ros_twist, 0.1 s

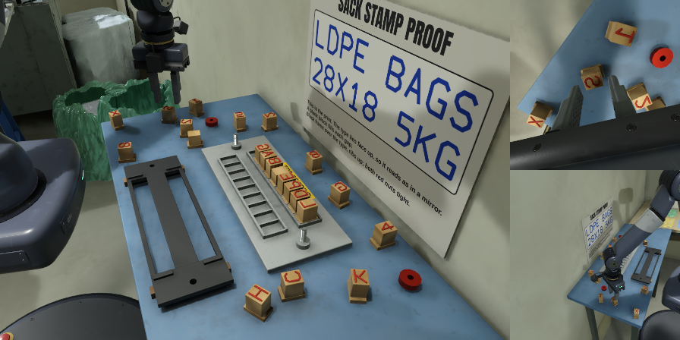R 338 307 64, 0 0 -100, 94 -34 0, 36. Camera 387 -552 460, 15 80 -59, 98 -18 -1

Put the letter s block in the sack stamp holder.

twist: {linear: {x: -0.009, y: 0.007, z: -0.056}, angular: {x: 0.00, y: 0.00, z: 0.00}}
gripper: {position: 0.036}
